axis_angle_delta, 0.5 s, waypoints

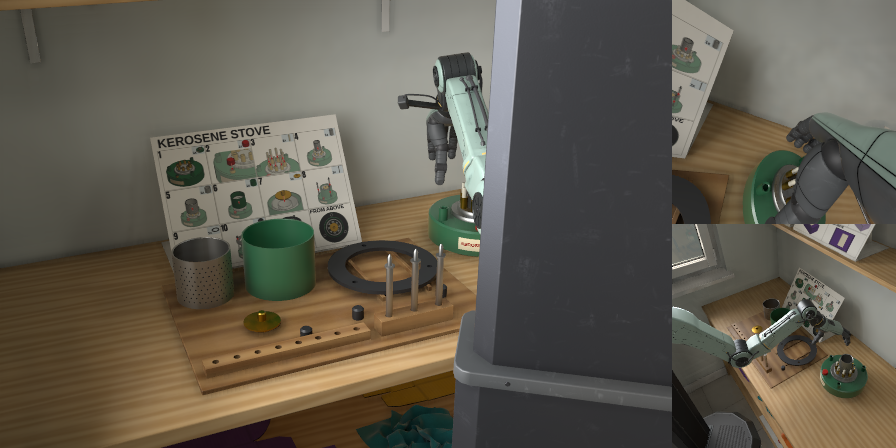R 708 247 188, 1 0 -100, 99 17 1, 115, tips 20 -24 141, 27 132 145, 5 133 146, -16 132 142. Base. Camera -787 89 721, 88 23 -41, 24 -97 -2

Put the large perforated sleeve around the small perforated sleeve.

position: -9.2 11.3 -1.0; rotation: -0.01 0.07 1.00 11.0; thumb: 0.0 0.7 0.4; index: 0.1 -0.4 0.2; middle: 0.0 -0.4 0.2; ring: 0.0 -0.2 0.1
base: 0.0 0.0 0.0
